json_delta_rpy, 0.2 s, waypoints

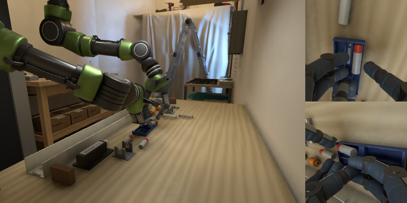R 392 172 43, 7 61 -79, -9 -78 -62, 0, tips 0 -3 143, 12 -2 143, -12 -2 144. L 412 216 50, -9 -9 -99, 99 -12 -8, 20, tips 0 19 146, 12 -18 146, -12 -18 147. Base. Camera 567 -397 246, -24 94 -22, 97 25 0

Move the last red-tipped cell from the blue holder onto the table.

{"right": {"position": {"x": -0.7, "y": -0.2, "z": -4.9}, "rotation": {"roll": -0.4, "pitch": 0.1, "yaw": 0.0}, "thumb": {"thumb_x": 0.0, "thumb_y": 16.0, "thumb_z": -9.0}, "index": {"index_x": 0.0, "index_y": -9.0, "index_z": -5.0}, "middle": {"middle_x": 0.0, "middle_y": -10.0, "middle_z": -5.0}}, "left": {"position": {"x": 0.5, "y": -5.8, "z": -10.5}, "rotation": {"roll": -0.4, "pitch": -0.2, "yaw": -0.5}, "thumb": {"thumb_x": 0.0, "thumb_y": 0.1, "thumb_z": 0.0}, "index": {"index_x": 0.0, "index_y": -0.1, "index_z": 0.0}, "middle": {"middle_x": 0.0, "middle_y": -0.1, "middle_z": 0.0}}, "base": {"forward": 0.1, "left": 0.1, "turn_left": 0.0}}
